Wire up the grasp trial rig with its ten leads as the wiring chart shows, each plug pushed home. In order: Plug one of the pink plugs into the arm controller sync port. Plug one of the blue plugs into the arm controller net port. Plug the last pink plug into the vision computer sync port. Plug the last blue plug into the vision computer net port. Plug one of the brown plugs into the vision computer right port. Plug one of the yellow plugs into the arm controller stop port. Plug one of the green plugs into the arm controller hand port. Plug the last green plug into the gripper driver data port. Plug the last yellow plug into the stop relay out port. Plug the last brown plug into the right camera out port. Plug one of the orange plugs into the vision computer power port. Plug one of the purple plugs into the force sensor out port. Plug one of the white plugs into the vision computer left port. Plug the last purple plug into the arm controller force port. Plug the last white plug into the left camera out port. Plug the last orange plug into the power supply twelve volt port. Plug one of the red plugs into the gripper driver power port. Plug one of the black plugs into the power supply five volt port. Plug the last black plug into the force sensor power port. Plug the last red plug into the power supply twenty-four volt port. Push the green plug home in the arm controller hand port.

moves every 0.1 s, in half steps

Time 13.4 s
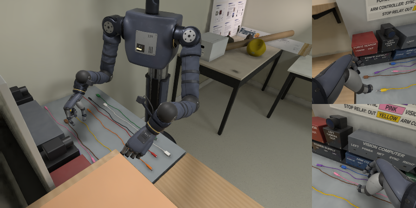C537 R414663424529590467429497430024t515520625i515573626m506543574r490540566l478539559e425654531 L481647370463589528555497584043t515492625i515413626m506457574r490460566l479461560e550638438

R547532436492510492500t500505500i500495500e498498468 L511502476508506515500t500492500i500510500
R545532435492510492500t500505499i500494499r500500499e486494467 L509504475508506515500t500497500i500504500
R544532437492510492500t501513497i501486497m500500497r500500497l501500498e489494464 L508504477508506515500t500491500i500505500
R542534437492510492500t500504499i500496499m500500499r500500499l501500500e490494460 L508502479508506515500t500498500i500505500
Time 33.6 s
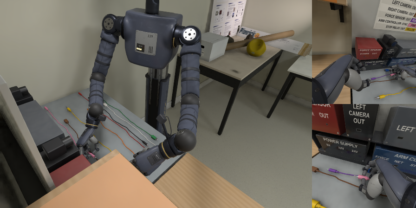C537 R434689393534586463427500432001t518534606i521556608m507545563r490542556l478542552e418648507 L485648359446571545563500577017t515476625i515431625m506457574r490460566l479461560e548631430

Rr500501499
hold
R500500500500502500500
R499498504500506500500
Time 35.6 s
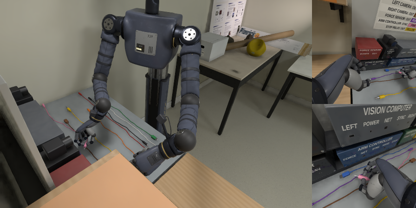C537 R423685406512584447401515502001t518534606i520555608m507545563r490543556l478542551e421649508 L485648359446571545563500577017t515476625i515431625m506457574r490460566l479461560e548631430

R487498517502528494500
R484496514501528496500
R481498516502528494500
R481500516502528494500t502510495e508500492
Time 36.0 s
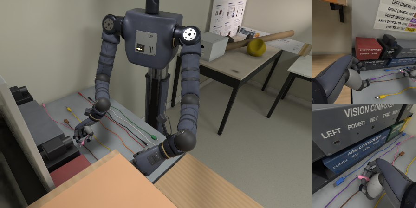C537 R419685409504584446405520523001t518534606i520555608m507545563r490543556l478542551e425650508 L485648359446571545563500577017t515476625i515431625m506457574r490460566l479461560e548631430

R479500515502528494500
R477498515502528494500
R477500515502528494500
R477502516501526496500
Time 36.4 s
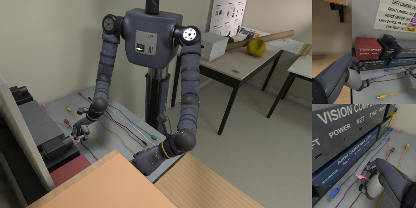C537 R414685413497585447413523543001t518534606i520555608m507545563r490543556l478542551e427650506 L485648359446571545563500577017t515476625i515431625m506457574r490460566l479461560e548631430

R475502516501528496500
R473502515502528494500
R473500515502528494500
R473502515502528494500
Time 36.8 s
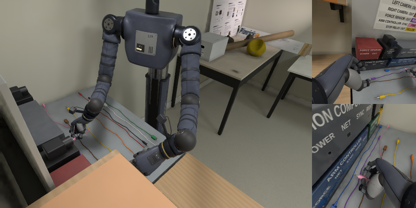C537 R408685416489585449425526560001t518534606i520555608m507545563r490543556l478542551e429650504 L485648359446571545563500577017t515476625i515431625m506457574r490460566l479461560e548631430

R473502513502528494500
R472502513502528494500
R470502510501526496500e495492486
R470502502501520496500
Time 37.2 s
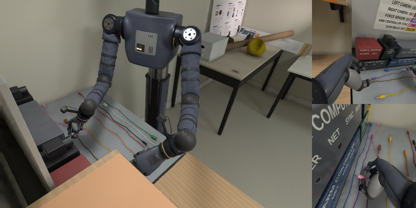C537 R401686419483586453439528574001t518534606i520555608m507545563r490543556l478542551e430649501 L485648359446571545563500577017t515476625i515431625m506457574r490460566l479461560e548631430

R472502495501514496500
R482500491
R488498491
hold
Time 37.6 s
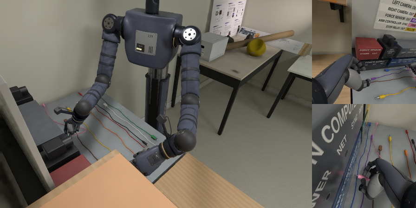C537 R397686417482587454443529577001t518534606i520555608m507545563r490543556l478542551e429647498 L485648359446571545563500577017t515476625i515431625m506457574r490460566l479461560e548631430

R498500499
hold
hold
R501500498500498500500
R499500498500496500500
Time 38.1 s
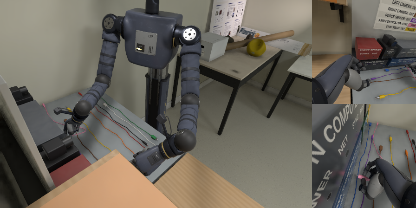C537 R397686416482587454442529576001t518534606i520555608m507545563r490543556l478542551e428647498 L485648359446571545563500577017t515476625i515431625m506457574r490460566l479461560e548631430

R497500497501494498500
R497500497501492498500
R497500497501490498500
R496500499502490499500
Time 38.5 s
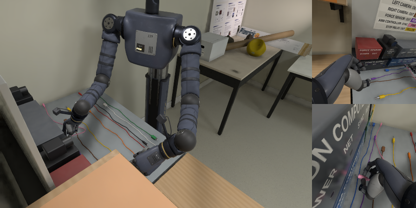C537 R397686416486587453438529573001t518534606i520555608m507545563r490543556l478542551e427647498 L485648359446571545563500577017t515476625i515431625m506457574r490460566l479461560e548631430

R496500499502492499500
R497498497501496498500
hold
R500500500
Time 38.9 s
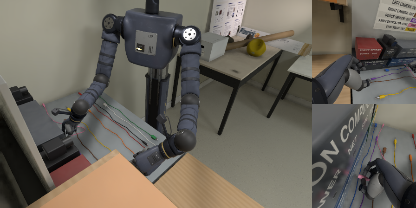C537 R396686415488588454436529571001t518534606i520555608m507545563r490543556l478542551e426647498 L485648359446571545563500577017t515476625i515431625m506457574r490460566l479461560e548631430

hold
hold
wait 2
R498500499t502510495
R497500497
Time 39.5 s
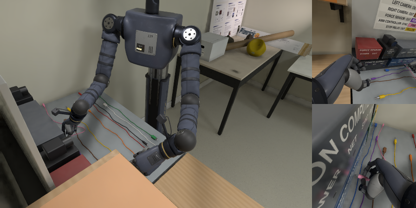C537 R396686415488588454436529571001t519534606i520555608m507545563r490543556l478542551e426647498 L485648359446571545563500577017t515476625i515431625m506457574r490460566l479461560e548631430

R497500497
R499500498
R499500498
R497498497
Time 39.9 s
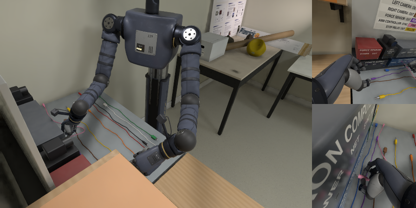C537 R395686415488588454436529571001t519534606i520555608m507545563r490543556l478542551e426646498 L485648359446571545563500577017t515476625i515431625m506457574r490460566l479461560e548631430

hold
R496500499
R496500499
hold
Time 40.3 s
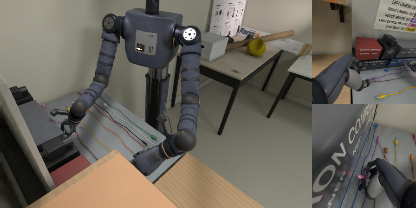C537 R395686414488588454436529571001t518534606i520555608m507545563r490543556l478542551e426646497 L485648359446571545563500577017t515476625i515431625m506457574r490460566l479461560e548631430

R497500497
hold
R497500497
R497500497
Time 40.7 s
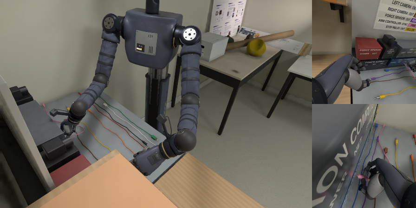C537 R395686414488588454436529571001t518534606i520555608m507545563r490543556l478542551e426646497 L485648359446571545563500577017t515476625i515431625m506457574r490460566l479461560e548631430

R495500495
hold
R497500497
hold
R495498496
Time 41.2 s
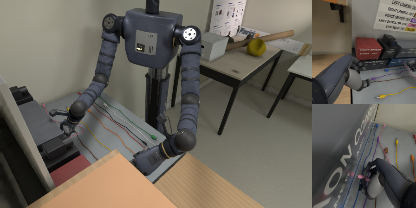C537 R394686414488588454436529571001t518534606i520555608m507545563r490543556l478542551e426645496 L485648359446571545563500577017t515476625i515431625m506457574r490460566l479461560e548631430

hold
R493500496
R493500494
R493500494t503510496
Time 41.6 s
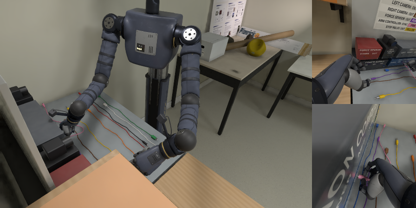C537 R394686413488588454436529571001t518534606i520555608m507545563r490543556l478542551e425645496 L485648359446571545563500577017t515476625i515431625m506457574r490460566l479461560e548631430

R500500500
hold
hold
hold
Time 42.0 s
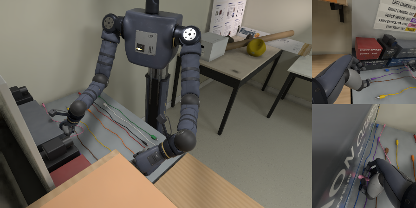C537 R394686413488588454436529571001t518534607i520555608m507545563r490543556l478542551e425645496 L485648359446571545563500577017t515476625i515431625m506457574r490460566l479461560e548631430

hold
hold
Rt503513493i501488492
R498500499t503514493i501487492
R499500498
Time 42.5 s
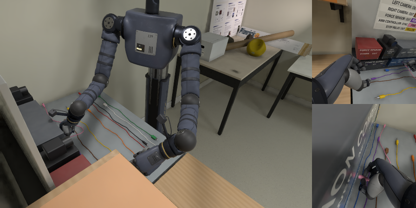C537 R394686413488588454436529571001t518534607i519555608m507545563r490543556l478542551e425645496 L485648359446571545563500577017t515476625i515431625m506457574r490460566l479461560e548631430

R497502497
hold
R495502496
hold
R495500495
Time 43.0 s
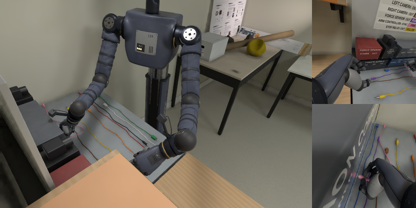C537 R394686413488588454436529571001t518534606i519555608m507545563r490543556l478542551e425645496 L485648359446571545563500577017t515476625i515431625m506457574r490460566l479461560e548631430

R493500494
R491500494
R491500494
R491500494
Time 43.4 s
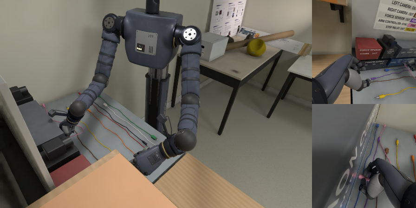C537 R394686413489588454436529571001t518535606i519555608m507545563r490543556l478542551e425645495 L485648359446571545563500577017t515476625i515431625m506457574r490460566l479461560e548631430

R492500492
hold
R491500494
R490502491
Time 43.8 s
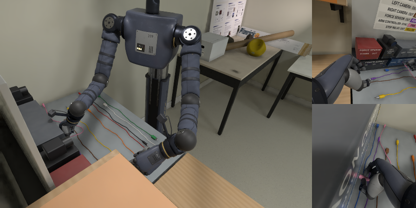C537 R394686412489588454436529571000t518535606i519555608m507545563r490543556l478542551e425645495 L485648360446571545563500577017t515476625i515431625m506457574r490460566l479461560e548631430

hold
R490500491
R490500491
hold
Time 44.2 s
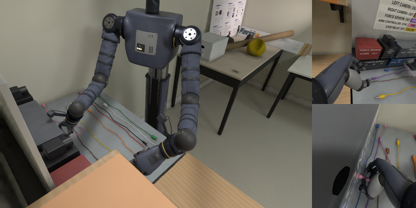C537 R393686412488588454436529571000t518535606i519555608m507545563r490543556l478542551e425644495 L485648359446571545563500577017t515476625i515431625m506457574r490460566l479461560e548631430

R491500494
R489502493
R490502491
R488502491
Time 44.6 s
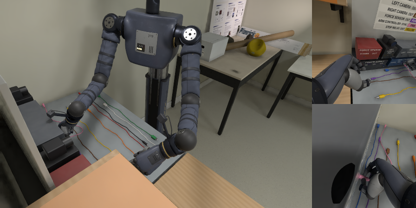C537 R393686412489588454436529571000t518535606i519555608m507545563r490543556l478542551e425644494 L485648360446571545563500577017t515476625i515431625m506457574r490460566l479461560e548631430

hold
hold
R489500493
R493500496
R495502496
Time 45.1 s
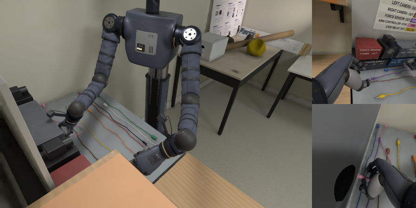C537 R393686412488588454436529571000t517535606i519555608m507545563r490543556l478542551e425644494 L485648359446571545563500577017t515476625i515431625m506457574r490460566l479461560e548631430

R496502499
R498500499
R499500502
hold
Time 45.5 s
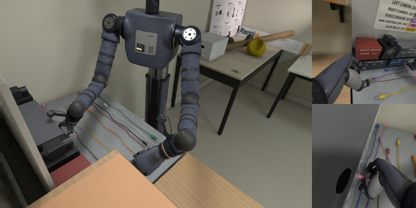C537 R393686412488588454436529571000t518535606i519555608m507545563r490543556l478542551e425645495 L485648359446571545563500577017t515476625i515431625m506457574r490460566l479461560e548631430

hold
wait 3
R501502502
R505502505
R506502508
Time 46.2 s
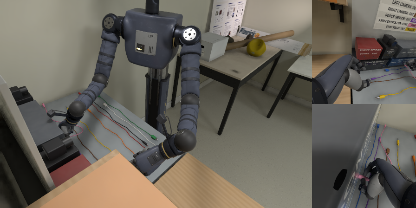C537 R393686412488588454436529571001t519534607i519555608m507545563r490543556l478542551e425645495 L485648359446571545563500577017t515476625i515431625m506457574r490460566l479461560e548631430

R506502508
R506500508
hold
hold
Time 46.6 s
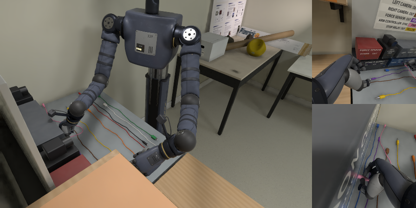C537 R393686413488588454436529571001t521534607i519555608m507545563r490543556l478542551e426645496 L485648359446571545563500577017t515476625i515431625m506457574r490460566l479461560e548631430

hold
hold
R501502502t500511494i502490492
R500502500t500508496i502493495
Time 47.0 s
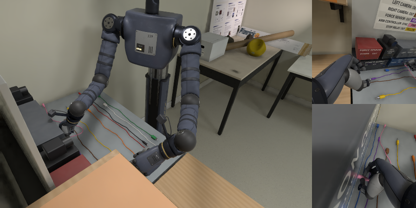C537 R393686413488588454436529571001t521534607i520555608m507545563r490543556l478542551e426645496 L485648359446571545563500577017t515476625i515431625m506457574r490460566l479461560e548631430

Rt500503499i500497499
Rt500499500i499500500
Rt500498500i499502500
Rt500496500i499504500
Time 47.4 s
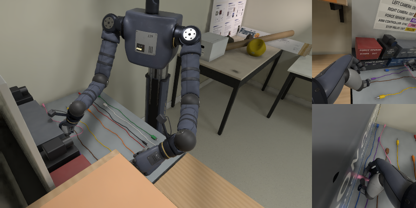C537 R393686413488588454436529571003t521532607i519556608m507545563r490543556l478542551e426645496 L485648359446571545564500577017t515476625i515431625m506457574r490460566l479461560e548631430

Rt500495500i499505500
Rt498493500i498509499m500499505r500498504l501499504
Rt498497499m500499506r500499503l500499503
Rt498501500i499504500m500500506r500498507l501498506
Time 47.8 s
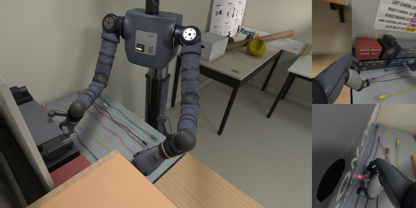C537 R393686413488588454436529571013t519526607i517565608m507544568r490542559l478541554e426645496 L485648359446571545563500577017t515476625i515431625m506457574r490460566l479461560e548631430

Ri500501500m500500506r500499504l500500503
Rt499502500m499499505r500500504l500500503
Rr500500502l500500502
Rm500500502r500500502
Rr500500502
Rr500500502l501500501
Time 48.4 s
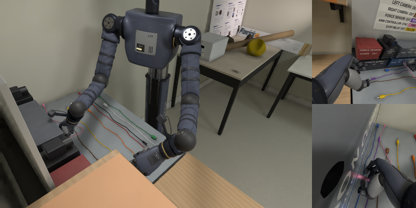C537 R393686413488588454436529571011t518529607i518565608m506544574r490541565l478540558e426645495 L485648359446571545563500577017t515476625i515431625m506457574r490460566l479461560e548631430

R500498500r500499501
R501496502r500499501
R503490503l500499501
R504486507
